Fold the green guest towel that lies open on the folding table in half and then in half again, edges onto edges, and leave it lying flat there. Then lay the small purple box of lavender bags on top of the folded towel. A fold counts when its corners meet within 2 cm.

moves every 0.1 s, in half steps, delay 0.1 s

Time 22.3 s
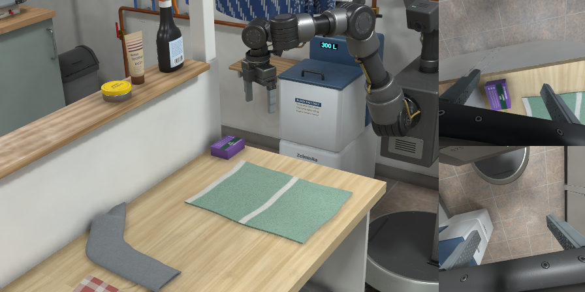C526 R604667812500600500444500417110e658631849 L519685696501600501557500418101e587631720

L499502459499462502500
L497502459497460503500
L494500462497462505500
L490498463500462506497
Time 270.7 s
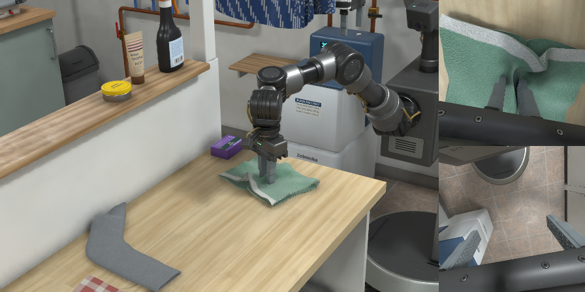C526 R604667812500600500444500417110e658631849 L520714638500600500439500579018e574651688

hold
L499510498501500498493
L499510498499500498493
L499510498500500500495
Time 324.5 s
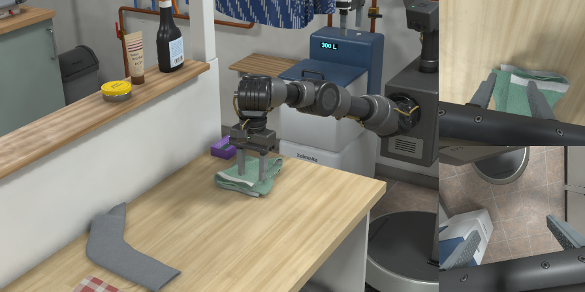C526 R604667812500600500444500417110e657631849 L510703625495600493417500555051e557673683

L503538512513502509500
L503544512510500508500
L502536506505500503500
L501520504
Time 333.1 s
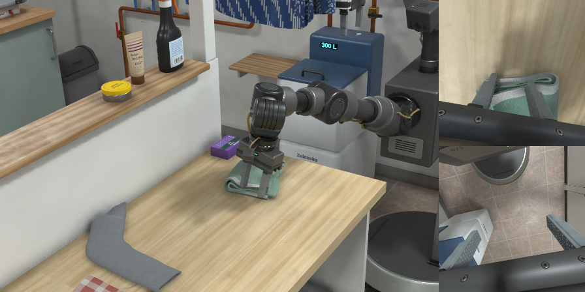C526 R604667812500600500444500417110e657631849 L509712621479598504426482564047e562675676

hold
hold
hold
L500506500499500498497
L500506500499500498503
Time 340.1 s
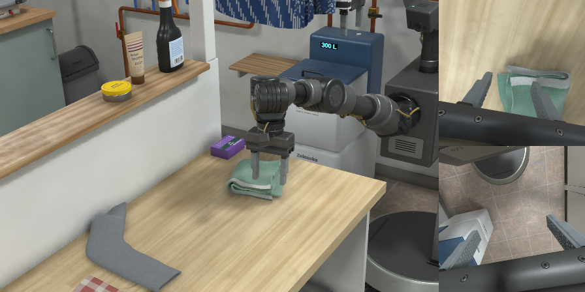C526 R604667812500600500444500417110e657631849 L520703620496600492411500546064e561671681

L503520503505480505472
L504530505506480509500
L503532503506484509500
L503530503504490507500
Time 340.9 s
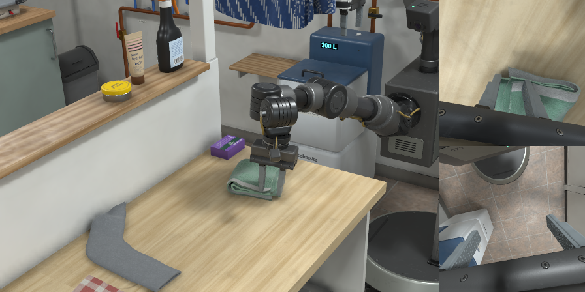C526 R604667812500600500444500417110e657631849 L521712620489599497406491532036e562672678

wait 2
L498500501500500500495
L494502502498500501491
L492502502
L494502502500500500495
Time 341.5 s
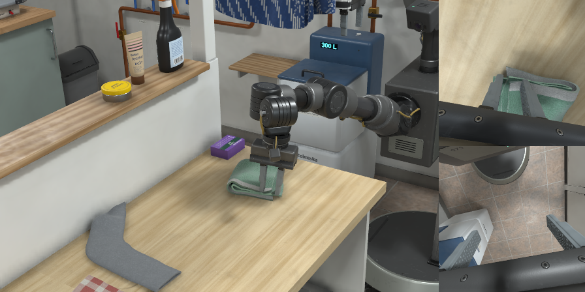C526 R604667812500600500444500417110e657631849 L520712621489599496406491532027e561672679

L494502502
L496502501499500498495
L494502502
L494502502499500496495
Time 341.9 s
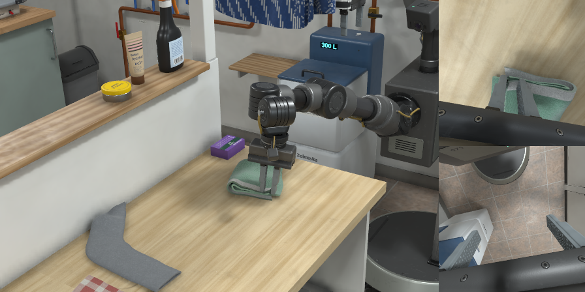C526 R604667812500600500444500417110e657631849 L519712621489599496406491532018e561672679

L494502502498500494500
L494502502498500494495
L494502502498500494500
L494502502498500492494
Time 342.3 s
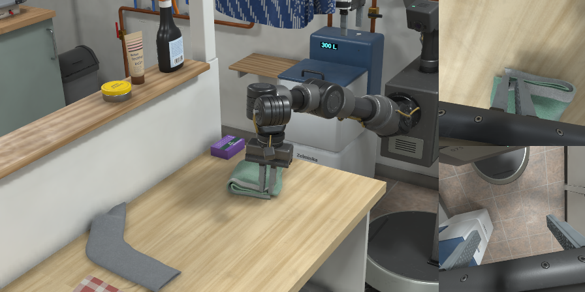C526 R604667812500600500444500417110e657631849 L518712621493600495405495532012e559674680

L494502502498500492494
L494504502498500492500
hold
hold
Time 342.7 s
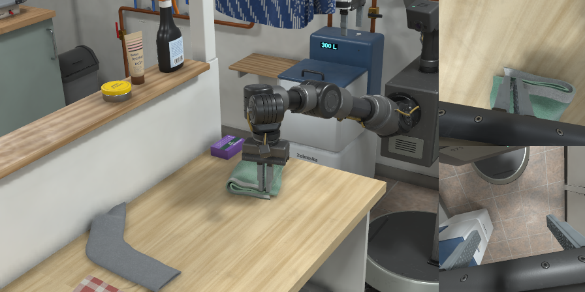C526 R604667812500600500444500417110e657631849 L518711622497600493405500532008e558674681

hold
L496504499
L496500499
L496496501
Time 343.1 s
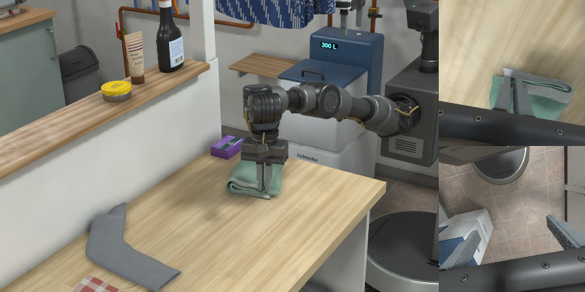C526 R604667812500600500444500417110e657631849 L517711622498600493405500532007e558675681

L497492503
L497488503
L499484502500500500490
L499484502498500501500
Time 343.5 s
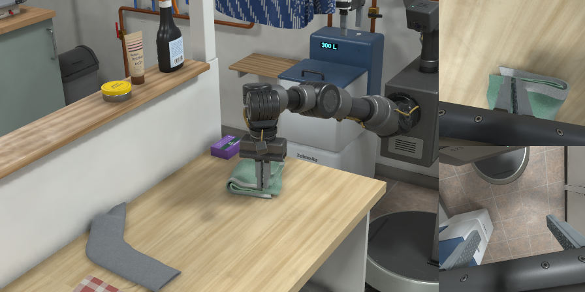C526 R604667812500600500444500417110e657631849 L516708622498600493405500532005e558674681

L497486505496500501500
hold
hold
hold
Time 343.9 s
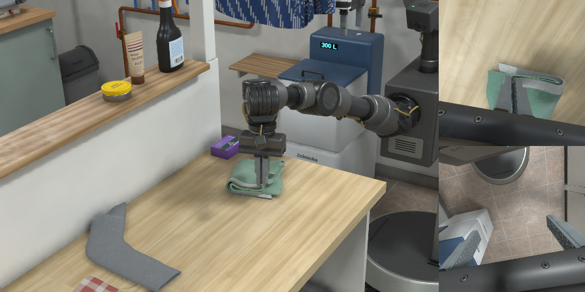C526 R604667812500600500444500417110e657631849 L516706623498600492405501532005e557673682

hold
L500498500
hold
hold
L502500499
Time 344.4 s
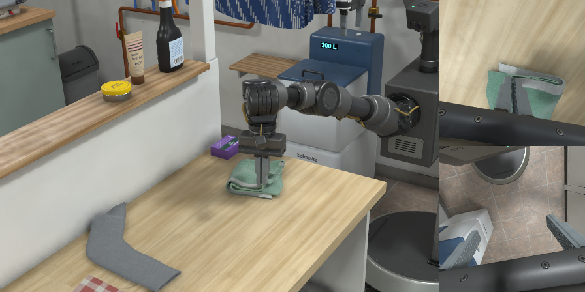C526 R604667812500600500444500417110e657631849 L516706623498600492405501532005e558674682

hold
hold
hold
L496486509499500502500
L494472516497500503500
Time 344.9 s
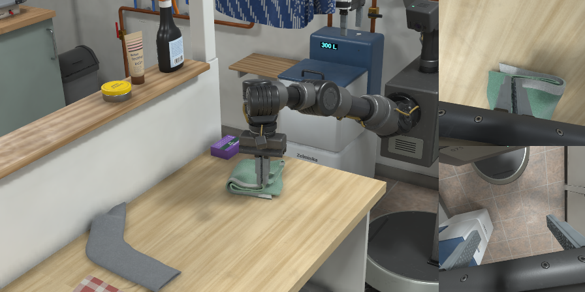C526 R604667812500600500444500417110e657631849 L516706623498600492405501532005e558673683

L491462521495500504500
L492462523495500504500
L492466523495500504500
L492468523494500502500
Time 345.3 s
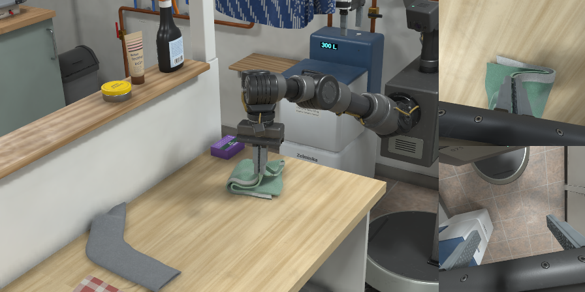C526 R604667812500600500444500417110e657631849 L514699627495599488405499532005e557668687

L492468525494500502500
L492468525494500502500
L492468525495500504500
L490468525
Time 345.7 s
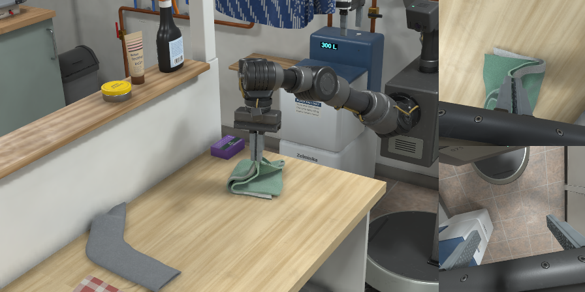C526 R604667812500600500444500417110e657631849 L513693631495599484405500532005e557666691

L490470525496500501500
L492474523496500501500
L495484514
hold
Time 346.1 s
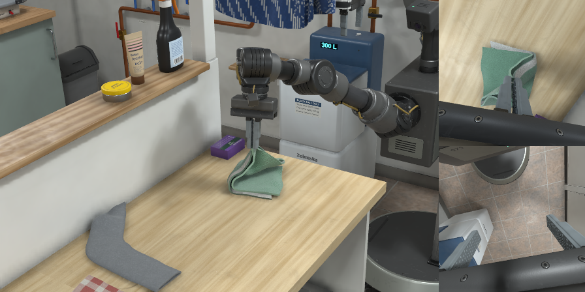C526 R604667812500600500444500417110e657631849 L511687637493598481405500532005e556663696

hold
L500500500
L501498502498502501500
hold
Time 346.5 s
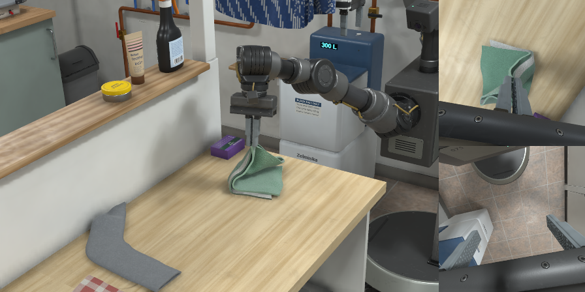C526 R604667812500600500444500417110e657631849 L511687637493598481405500532005e556662696

hold
hold
hold
L508504490502500499500
L518506481504500499500
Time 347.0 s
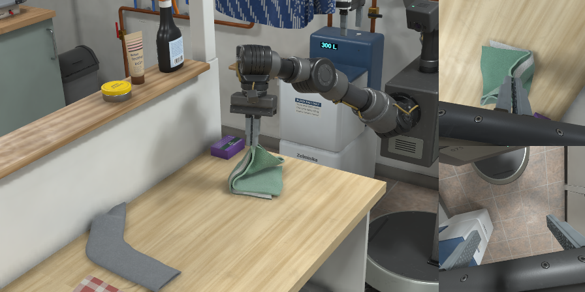C526 R604667812500600500444500417110e657631849 L511686637493598480405500532005e556662696

L520508476
L520508476504500499500
L521510478504498499500
L519514480504498499500
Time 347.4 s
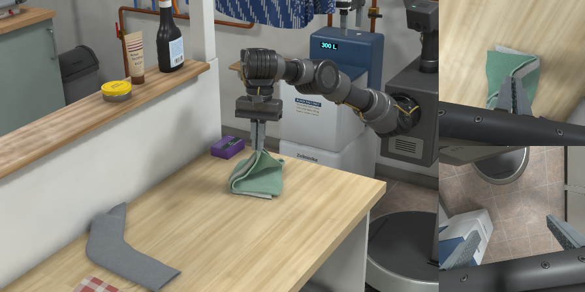C526 R604667812500600500444500417110e657631849 L514688633494598483405500532005e558663693

L518516483504500499500
L518518483504500499500
L518518483504500499500
L518518483
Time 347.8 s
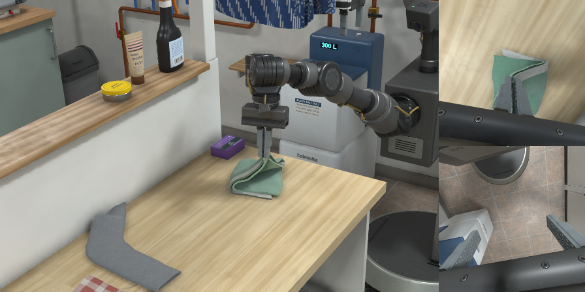C526 R604667812500600500444500417110e657631849 L518691629495599486405499532005e560663689

L511512489
hold
hold
hold
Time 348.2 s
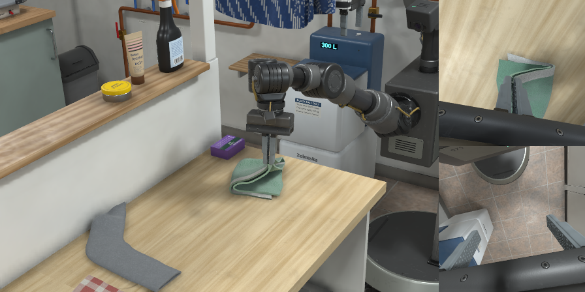C526 R604667812500600500444500417110e657631849 L521694626495599487405500532005e561663688

hold
L505504495502500499500
L509510489504502499500
L513514486506502498500
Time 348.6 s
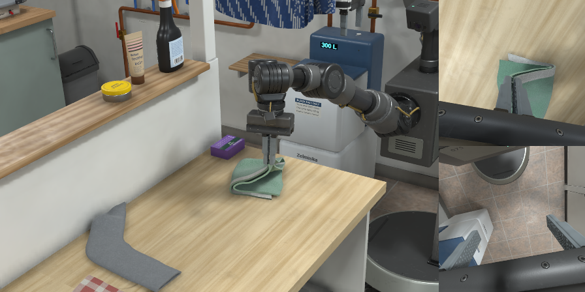C526 R604667812500600500444500417110e657631849 L521695625496599488405500532005e562663687

L513514486
L511516489503500497500
L510518491503500497500
L508520492504500499500
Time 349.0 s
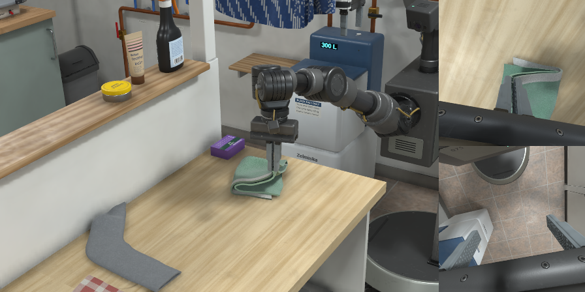C526 R604667812500600500444500417110e657631849 L524699623497600491405501532005e562665684

L506520492504500499500
L507520494504500499500
L507520494
L503512497
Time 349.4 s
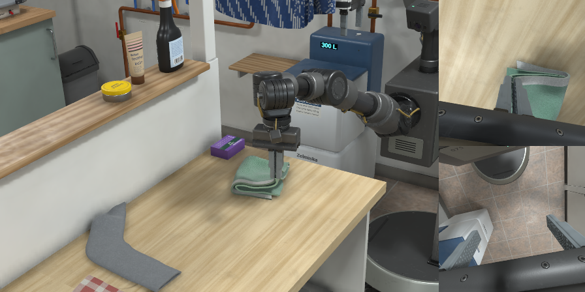C526 R604667812500600500444500417110e657631849 L525702621498600493405500532005e563666683

L502504499
hold
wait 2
L492484508498500501500
L486470516496500501500
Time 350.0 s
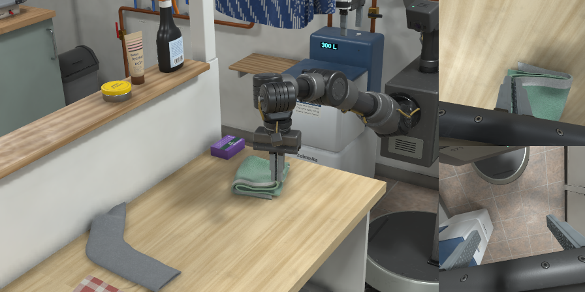C526 R604667812500600500444500417110e657631849 L525704621498600493405500532005e563666682

L481462522494500502500
L481464522495500504500
L481466522497500503500
L482468524497500503500
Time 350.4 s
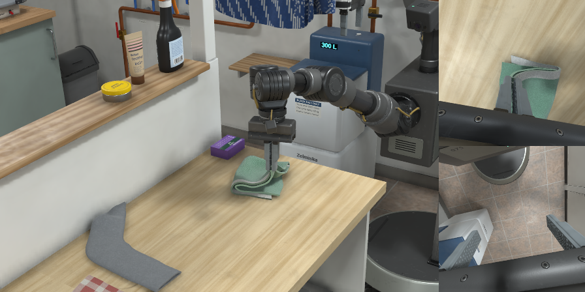C526 R604667812500600500444500417110e657631849 L521696625497599489405500532005e561664687

L480468526495500504500
L476470527493500504500
L477474529492500502500
L475478530492500502500
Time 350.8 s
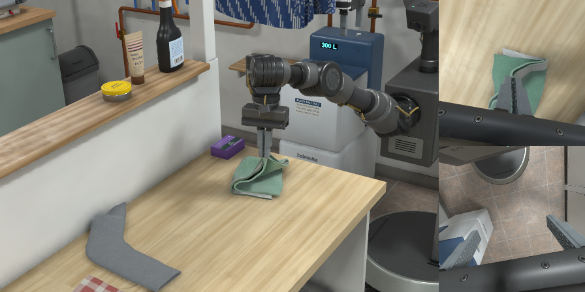C526 R604667812500600500444500417110e657631849 L517690631495599485405500532005e559662692

L473480530495500504500
L476484527495500504500
L486492516
hold
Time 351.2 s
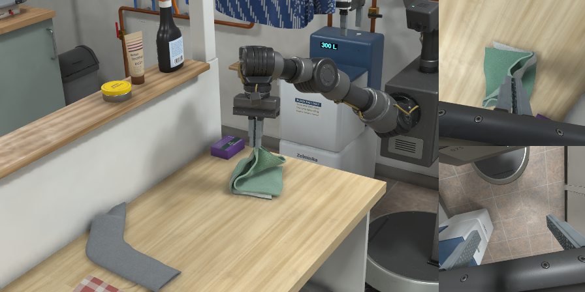C526 R604667812500600500444500417110e657631849 L512687636493598481405500532005e557662695

L500500500
hold
hold
hold
hold
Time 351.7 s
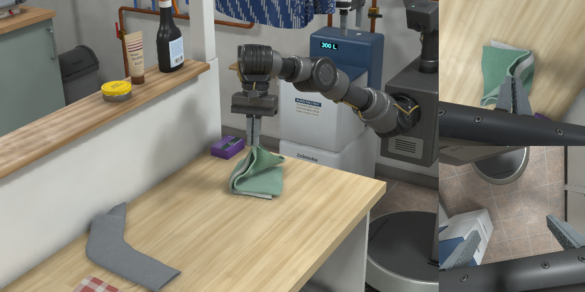C526 R604667812500600500444500417110e657631849 L511686637493598481405500532005e557662696

L510502491502500499500
L521506484503500497500
L528510480
L526512481504500499500
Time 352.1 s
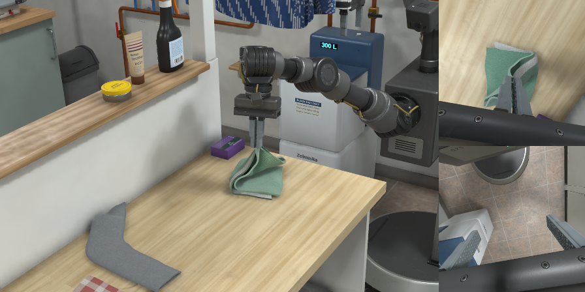C526 R604667812500600500444500417110e657631849 L514687634494598482405500532005e558661695

L524512481504500499500
L522516482504502499500
L520520482504500499500
L521520484503500497500
